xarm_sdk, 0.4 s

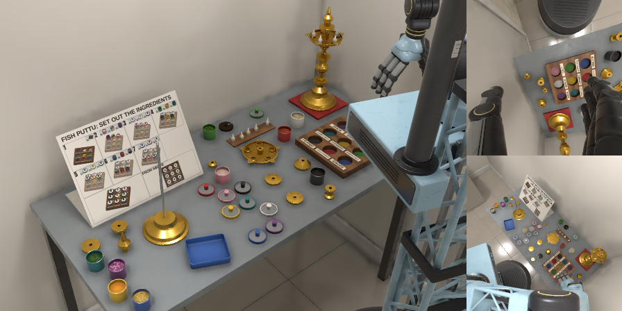R 569 -215 282, 0 0 -100, 0 100 0, 152, tips 0 -92 176, 30 90 178, 0 90 178, -30 90 178. Base. Camera -792 842 1284, 74 -25 -63, -32 -95 0
arm.set_servo_cartesian([568.8, -214.8, 281.7, -180.0, 0.0, 180.0])
arm.set_gripper_position(850)
arm.move_thumb(0.0, -92.3, 176.1)
arm.move_index(30.3, 90.1, 178.2)
arm.move_middle(0.0, 90.1, 178.2)
arm.move_ring(-30.3, 90.1, 178.2)
base.move(0.0, 0.0, 0.0)

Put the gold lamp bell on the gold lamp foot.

arm.set_servo_cartesian([571.7, -188.9, 288.9, -180.0, 0.0, 177.0])
arm.set_gripper_position(846)
arm.move_thumb(0.0, -87.3, 176.1)
arm.move_index(30.3, 85.1, 178.2)
arm.move_middle(0.0, 85.1, 178.2)
arm.move_ring(-30.3, 85.1, 178.2)
base.move(-0.1, 0.0, 0.0)
